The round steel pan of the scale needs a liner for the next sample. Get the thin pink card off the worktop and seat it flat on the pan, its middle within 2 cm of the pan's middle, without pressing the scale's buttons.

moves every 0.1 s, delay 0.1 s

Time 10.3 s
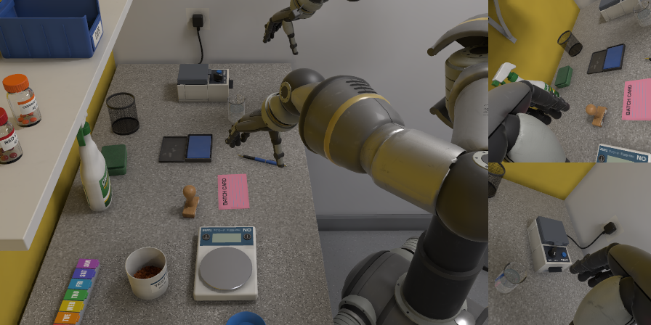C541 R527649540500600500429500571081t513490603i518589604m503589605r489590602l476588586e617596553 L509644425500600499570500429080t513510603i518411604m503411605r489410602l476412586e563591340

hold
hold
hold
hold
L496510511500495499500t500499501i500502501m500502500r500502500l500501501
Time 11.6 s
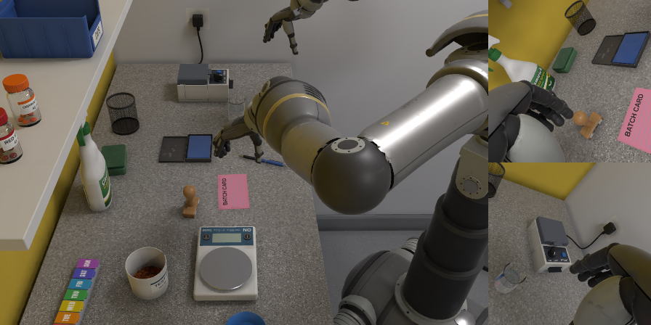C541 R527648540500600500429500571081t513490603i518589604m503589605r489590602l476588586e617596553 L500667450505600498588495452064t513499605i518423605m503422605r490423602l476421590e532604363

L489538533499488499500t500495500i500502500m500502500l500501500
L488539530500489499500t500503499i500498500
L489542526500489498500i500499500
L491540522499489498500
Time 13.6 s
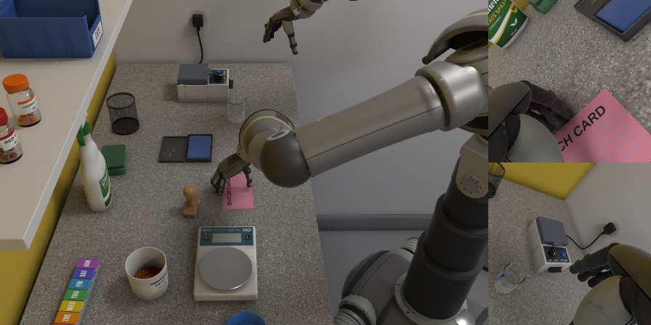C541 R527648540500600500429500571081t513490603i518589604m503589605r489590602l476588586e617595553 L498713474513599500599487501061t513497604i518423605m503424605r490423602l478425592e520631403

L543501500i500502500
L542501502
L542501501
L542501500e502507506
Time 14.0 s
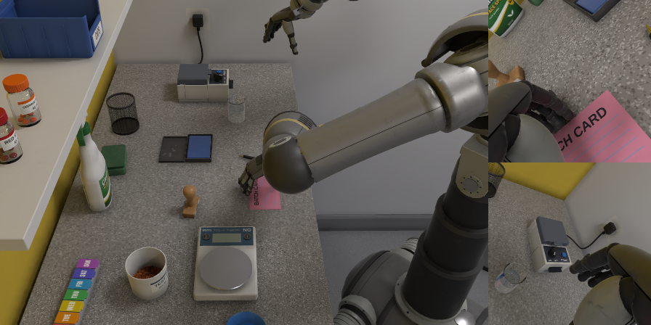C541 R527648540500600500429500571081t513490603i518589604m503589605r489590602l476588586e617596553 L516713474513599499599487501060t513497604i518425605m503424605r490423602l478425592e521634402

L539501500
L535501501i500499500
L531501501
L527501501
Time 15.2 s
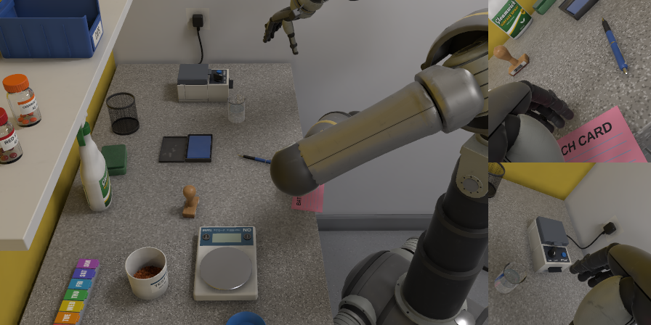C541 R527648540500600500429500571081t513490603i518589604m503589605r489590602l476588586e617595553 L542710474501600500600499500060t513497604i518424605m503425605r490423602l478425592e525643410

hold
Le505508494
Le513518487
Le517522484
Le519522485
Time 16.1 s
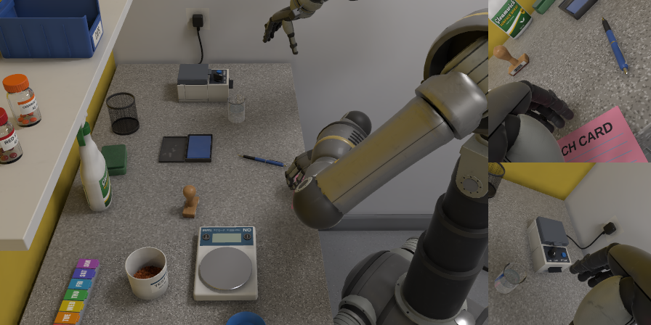C541 R527648540500600500429500571081t513490603i518589604m503589605r489590602l476588586e617595553 L542710474501600499600499500060t513497604i518424605m503425605r490423602l478425592e536657401

Le528521491
Le529521492
Le531521494
Le534520496
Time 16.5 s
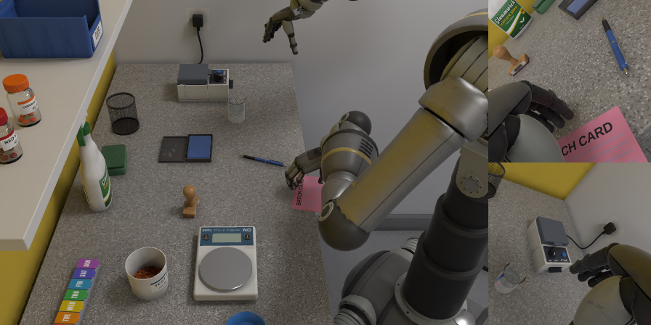C541 R527648540500600500429500571081t513490603i518589604m503589605r489590602l476588586e617595553 L542710474501600499600499500060t513497604i518424605m503425605r490423602l478425592e548666396

Le536519498
Le538519500
Le539518502
Le541516505
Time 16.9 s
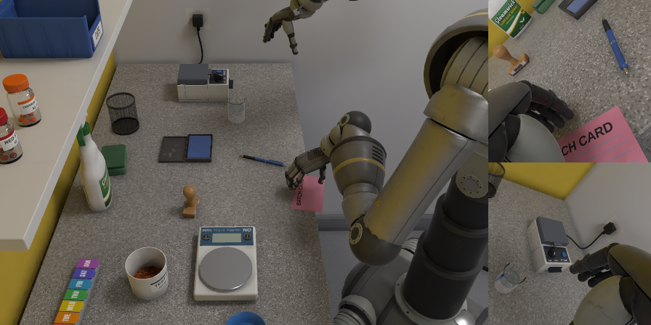C541 R527648540500600500429500571081t513490603i518589604m503589605r489590602l476588586e617596553 L542710474501600499600499500060t513497604i518424605m503425605r490423602l478425592e564675395

Le542514507
L502501500500500501500t500497500i500501500m500501500r500501500l499500500e543511508
L513506498500501507500t500494500i500505500m500505500r500505500l499504500e537506498
L526511495501502514500t500491500i500508500m500508500r500508500l499507500e528500485
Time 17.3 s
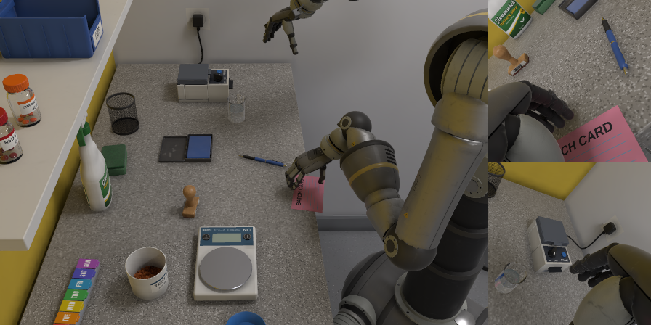C541 R527648540500600500429500571081t513490603i518589604m503589605r489590602l476588586e617595553 L542710474501600499600499500059t513497604i518424605m503425605r490424602l477426592e582681398

L531509494502502516500t500489500i500510500m500510500r500510500l500508499e522497481
L528506495502503516500t500488500i500511500m500511500r500511500
L518504497501503517500t500491500i500511500m500507500r500511500l500506499
L507503498501503517500t500493499i500504499m500502499r500506500l500503500
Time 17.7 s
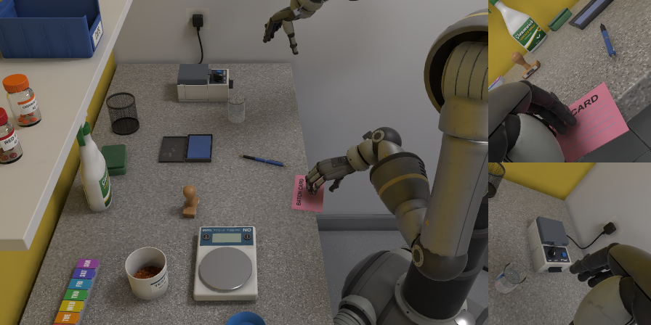C541 R527648540500600500429500571081t513490603i518589604m503589605r489590602l476588586e617595553 L553713472479598502598521497036t513485604i518435605m503436605r490435602l477436592e593680391

L503503498501503517500t500502500i500501500m500501500r500501500l500501500
L502503498502503516500t500501500i500502500m500503500r500501500l500502500
L502504498502503516500t500496500m500501500
L501504498501503517500t502480495i500510498m500504499
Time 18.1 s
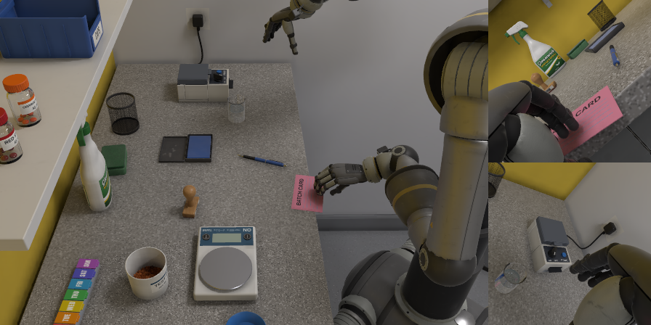C541 R527648540500600500429500571081t513490603i518589604m503589605r489590602l476588586e617595553 L555714471455589505589545493029t513481604i518440605m503440605r490440602l477439592e594679387

L499504499501503517500t500500501i500501500m500502500
L496504500502503516500t500497500i500502500m500502500
L494503499502503516500t499509502i500496501m500500501
L494502499501502516500
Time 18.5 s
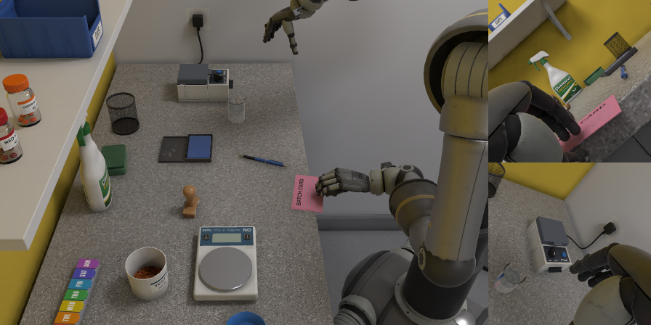C541 R527648540500600500429500571081t513490603i518589604m503589605r489590602l476588586e617595553 L553716471434575510574567491017t513474604i518445605m504443605r490442602l477440592e593679387

L493502501501502517500
L494502502502503516500
L496501501501502510500
hold
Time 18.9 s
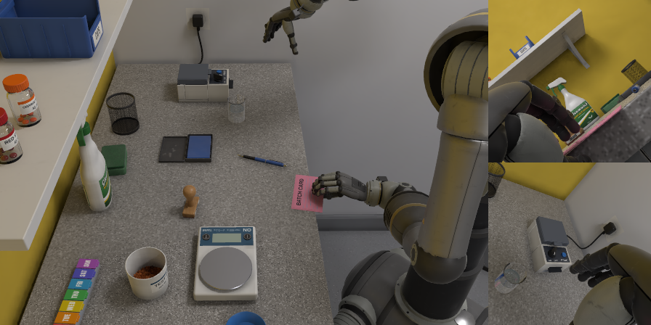C541 R527648540500600500429500571081t513490603i518589604m503589605r489590602l476588586e617595553 L550716471418555515555583490023t513478604i518443605m504442605r490442602l477440592e590680390

hold
L500499500t500499500i500501500m500502500r500501500l500501500
Lt500495500i500505500m500505500r500505500l500505500
L499498500m500506500
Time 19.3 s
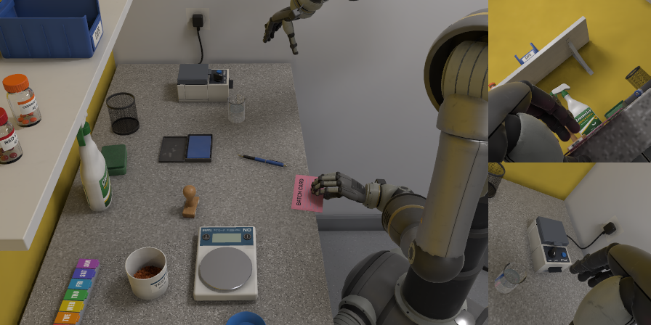C541 R527648540500600500429500571081t513490603i518589604m503589605r489590602l476588586e617595553 L550716471417553515552585490023t513479604i518443605m504443606r490442602l477441592e590680390

L499497500t500496500i500505500m500506500r500505500l500505500
L499497500t500496500i500505500m500506500r500505500l500505500
L499497500t500496500i500505500m500506500r500505500l500505500e496499499
L499496500t500496500i500505500m500506500r500505500l500505500e496499499
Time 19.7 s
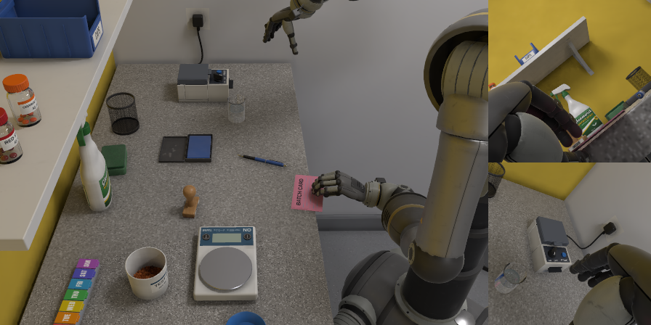C541 R527648540500600500429500571081t513490603i518589604m503589605r489590602l476588586e617595553 L549715471417553515552585490011t513473604i518449605m504450606r490448602l477447592e589680390

L499495500t500496500i500505500m500506499r500505500l500505500e498500499
Lt500496500i500505500r500505500l500505500e499500499
Lt500498499i500502499m500501499r500506500l500506500
Lt500493497i500503498m500502498r500506500l500505500
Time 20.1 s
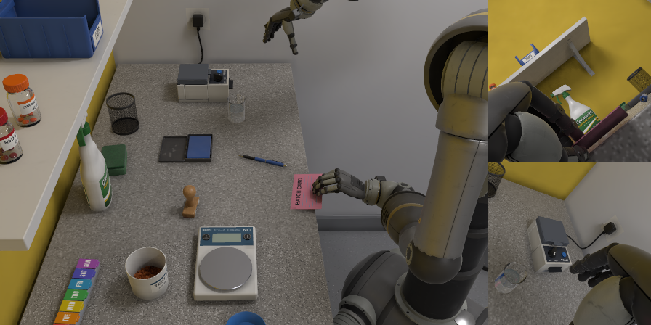C541 R527648540500600500429500571081t513490603i518589604m503589605r489590602l476588586e617596553 L549713471417553515552585490002t513470605i518455606m503456606r490454602l476453592e588679389

Lt501487495i499505497m500504498
Lt501486494i499506497r500503499
Lt501487495r501503498
L499498500r501504498
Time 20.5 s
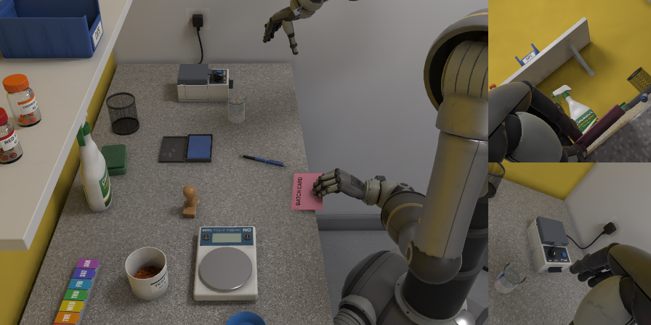C541 R527648540500600500429500571081t513490603i518589604m503589605r489590602l476588586e617595553 L549713471417553515552585490000t513468604i517456604m503456605r489458603l476458592e588679389

L496487497m501504498r501503498
L491476492499499499500
L483471483498498498500
L476472475497498498500i500507498r500501500
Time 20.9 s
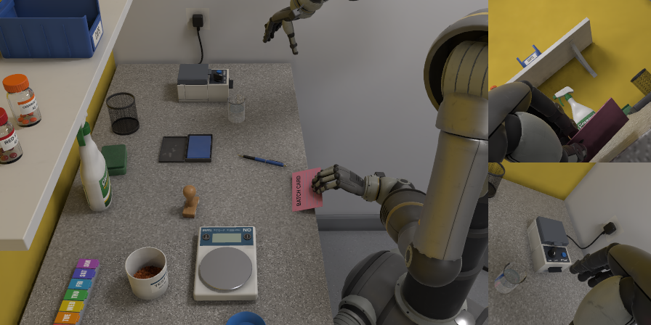C541 R527648540500600500429500571081t513490603i518589604m503589605r489590602l476588586e617595553 L547707470417554514553584489000t513467603i517455605m504457605r490460602l476458592e587678386

L472476469497498499500
L470480466497498499500
L469485465497497499500i500509496l500501500e476475470
L469488464497497499500
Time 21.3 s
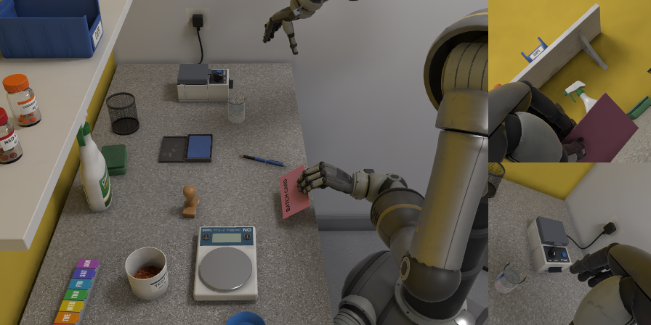C541 R527648540500600500429500571081t513490603i518589604m503589605r489590602l476588586e617596553 L535697457418556509555582487000t513466603i517455605m504457605r490460602l476458592e579670373

L468490462497498498500
L467493461497498498500
L467496461497497499500
L469498462497497499500t499490497i499508497r500502499e478466481
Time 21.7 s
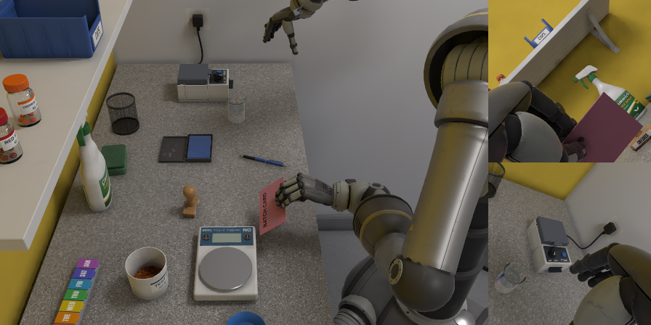C541 R527648540500600500429500571081t513490603i518589604m503589605r489590602l476588586e617595553 L521692440419559504558580485000t514466603i518455605m504457605r490460602l476459592e569656360

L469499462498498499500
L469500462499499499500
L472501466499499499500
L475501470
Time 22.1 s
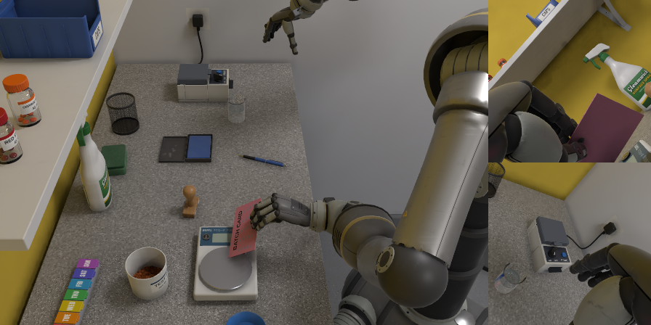C541 R527648540500600500429500571081t513490603i518589604m503589605r489590602l476588586e617595553 L507692423420560500560579484000t514467604i518456605m504457605r489460602l476459592e559641353

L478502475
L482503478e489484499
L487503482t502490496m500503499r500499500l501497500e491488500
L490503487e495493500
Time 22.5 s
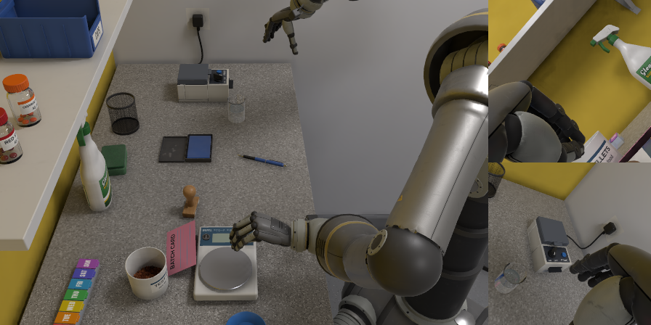C541 R527648540500600500429500571081t513490603i518589604m503589605r489590602l476588586e617596553 L497693412420561499560578484000t512464603i517457604m504458604r490461601l476459592e554631351

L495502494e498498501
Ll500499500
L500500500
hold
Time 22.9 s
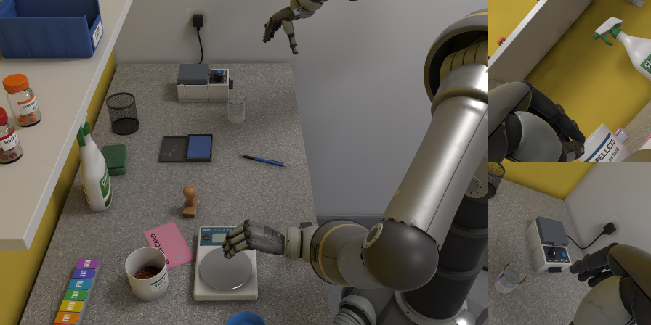C541 R527648540500600500429500571081t513490603i518589604m503589605r489590602l476588586e617595553 L494694408420561499560579484000t513464603i518457604m504459604r489460601l477456592e552629351

L498500501500500499500r500499500
L491496508501497493500t501499499i500499500m499495501r500493501l498494501
L482492517503495486500t500514502i500487502m499486502r499482502l498483501
L475490523503494483500t500524502i501477501m500478501r499474501l499478500
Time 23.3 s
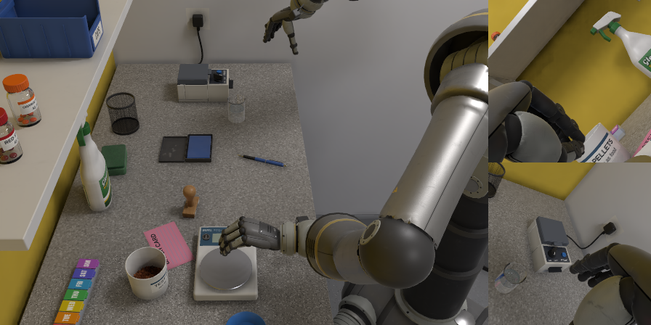C541 R527648540500600500429500571081t513490603i518589604m503589605r489590602l476588586e617595553 L491693410425566498566574487000t513464603i518455605m503457605r489456602l476453592e551628351

L470489526503494482500t500523501i500482500m500483500r500481500l501483499
L466491526503494482500t500514500i500487499m500487499r501490499l501490499e484501513
L463494524503494483500m500493500r501496499l501495499e486509516
L462499521503494482500
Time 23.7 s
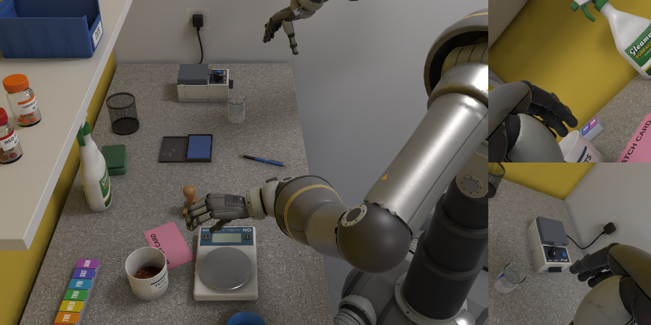C541 R527648540500600500429500571081t513490603i518589604m503589605r489590602l476588586e617596553 L478689422446584495584554497040t513488605i518434605m503435605r489434602l476432592e544626356

L462504518504495482500
L467514514504495482500
L472521510503494483500
L480525507503494483500
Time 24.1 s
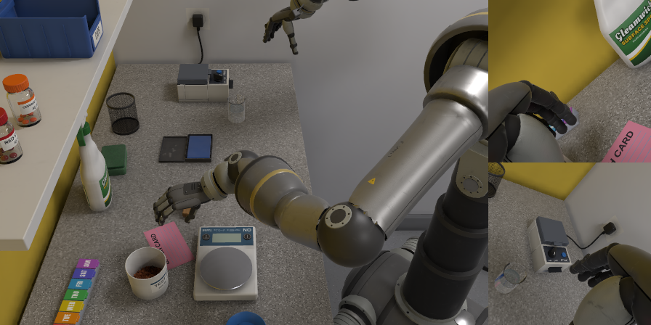C541 R527648540500600500429500571081t513490603i518589604m503589605r489590602l476588586e617595553 L463694429471596496595529507044t513489605i518432605m503433605r490432602l476431591e540635366

L488527504503494483500
L494525501503495484500
L497522499503496486500
L498518499502497492500
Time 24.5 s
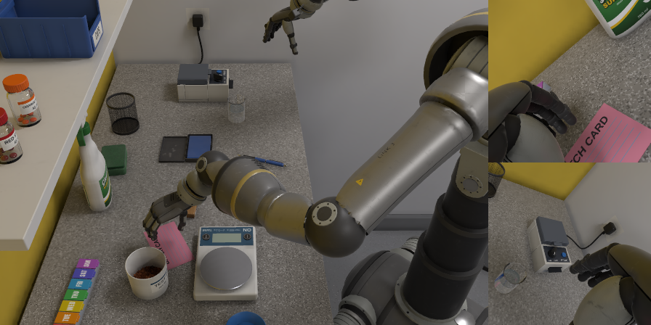C541 R527648540500600500429500571081t513490603i518589604m503589605r489590602l476588586e617595553 L459705431496600498599504516044t513489605i518432605m503433605r490432602l476431591e537643376

L499514499
L501508499
hold
hold
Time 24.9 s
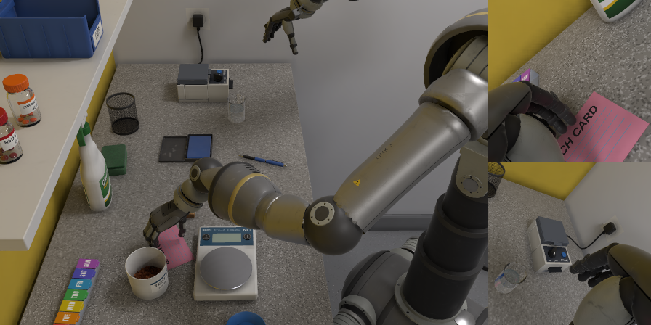C541 R527648540500600500429500571081t513490603i518589604m503589605r489590602l476588586e617595553 L459710430501600500598499518044t513489605i518432605m503433605r490432602l476431591e537646380

hold
L498505499
L497510498500500501500
L498510499
L498507502500501501500
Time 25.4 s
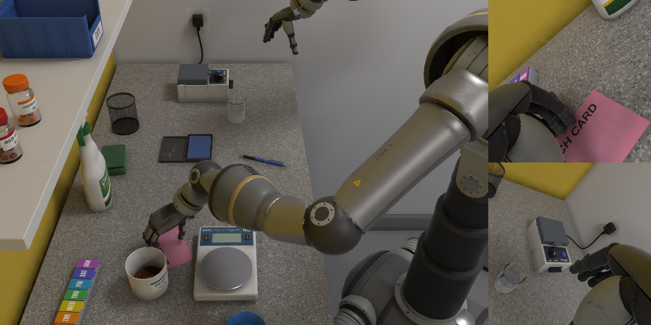C541 R527648540500600500429500571081t513490603i518589604m503589605r489590602l476588586e617595553 L459712430500600499598500518044t513489605i518432605m503433605r490432602l476431591e537647381

L492503510500503500500
L485502520500505500500
L481503528500507500500
L481503532500508500500t502498500m500499500
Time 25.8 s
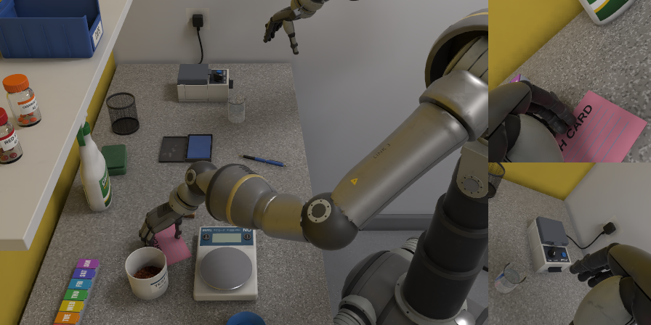C541 R527648540500600500429500571081t513490603i518589604m503589605r489590602l476588586e617595553 L455713434499600500599501514045t511490604i518432605m503433605r490432602l476431591e536649386

L484503535500509500500
L487503537500509500500t503497500
L489503538500509501500
L492503539500510501500t503497500
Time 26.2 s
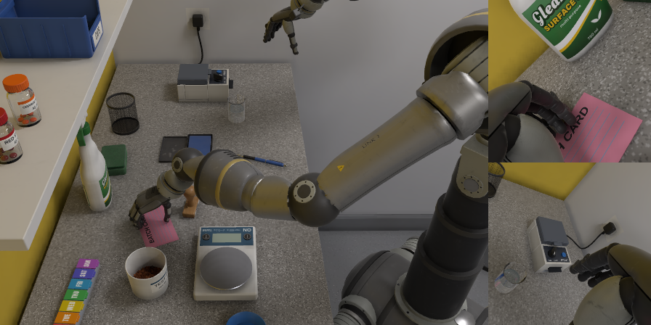C541 R527648540500600500429500571081t513490603i518589604m503589605r489590602l476588586e617595553 L448713449500600500600500501045t511490604i518432605m503433605r490432602l476431591e531651401

L496503539500510500500
L498503539500509500500
L500504538500509501500
L501504536500509500500
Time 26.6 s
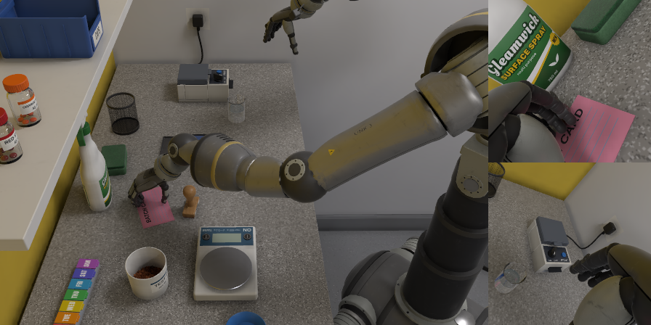C541 R527648540500600500429500571081t513490603i518589604m503589605r489590602l476588586e617595553 L445713467499600500599501485044t512489604i518432605m503432605r490432602l476431591e529650418

L502503532500510500500
L502503528500510500500t504499501
L502503521500509500500
L502503516500508501500
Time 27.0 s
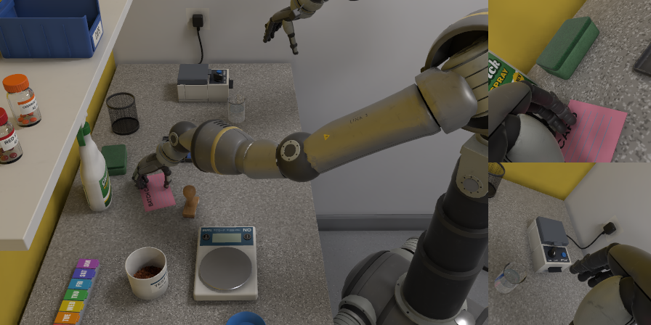C541 R527648540500600500429500571081t513490603i518589604m503589605r489590602l476588586e617595553 L446713480500600500595500470043t512488604i518432605m503432605r490432602l476431591e528648428

L502503509500505501500
L501503504500502500500
hold
Lt501499500
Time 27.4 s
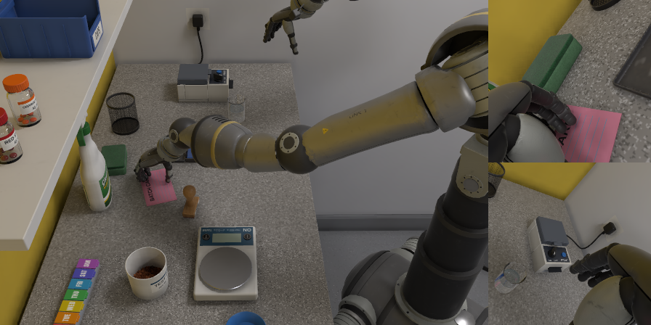C541 R527648540500600500429500571081t513490603i518589604m503589605r489590602l476588586e617595553 L446713483499600499593501464044t514488605i518432605m503432605r490432602l476431591e528647430

hold
L502503501500501500500
L508504507500506500500
L514504513500511500500
L522504512500513500500t501501500e503508483
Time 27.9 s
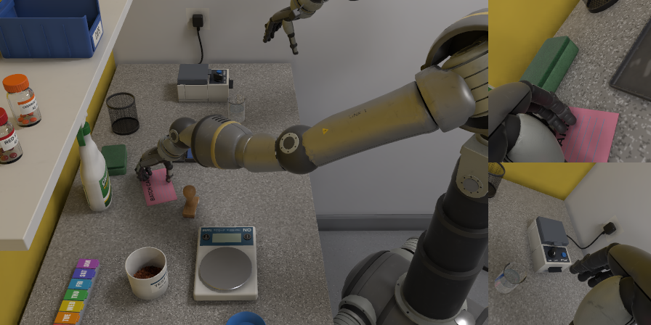C541 R527648540500600500429500571081t513490603i518589604m503589605r489590602l476588586e617595553 L447713485499600500592501461043t513487605i518432605m503432605r490432602l476431591e529648429

L527504507500514500500e503509474
L527504502500514500500
L525504501500514500500t501504500
L520503501500514499500m500501500
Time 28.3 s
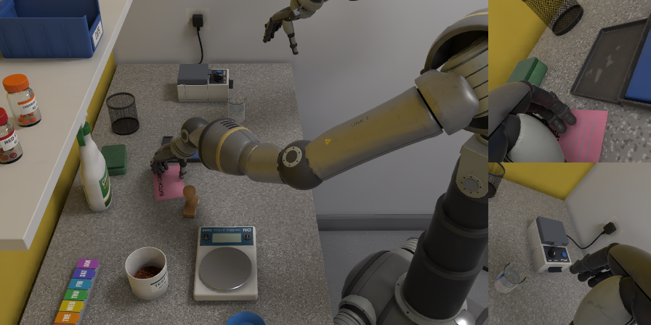C541 R527648540500600500429500571081t513490603i518589604m503589605r489590602l476588586e617595553 L457713488499600500582501443041t513486605i518432605m503432605r490432602l476431591e530651420

L515502500500513499500t499502500
L509502499500508499500t499500500
Li500501500
hold
